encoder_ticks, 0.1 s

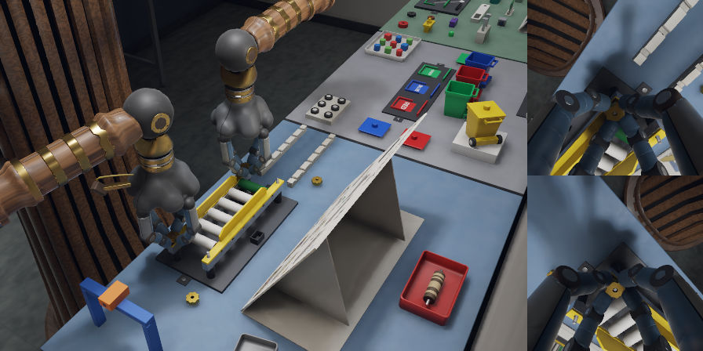R joints 73 49 -129 134 36 -97 -18, 351 -145 80, 0 1 -100, -1 100 1, 17, tips 0 -18 179, 19 -1 178, 7 18 178, -20 2 179. L joints 51 62 -129 133 43 -85 -1, 350 112 80, 1 1 -100, 10 100 1, 17, tips 0 20 178, 20 -1 179, -11 -17 177, -19 1 178. Torso joints 483. Base. Camera 917 -655 827, -43 64 -63, 84 54 -3
2879,2601,581,3577,2460,947,1844,17,0,-18,179,19,-1,178,7,18,178,-20,2,179,2628,2759,579,3564,2536,1078,2036,17,0,20,178,20,-1,179,-11,-17,177,-19,1,178,483,0,0,2048

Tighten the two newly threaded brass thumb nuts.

2962,2522,570,3576,2405,883,2066,2,0,-6,172,4,3,170,-7,3,169,-2,-4,168,2557,2839,555,3563,2568,1163,1799,3,0,10,173,3,0,170,7,-5,171,-4,-1,170,484,0,0,2048
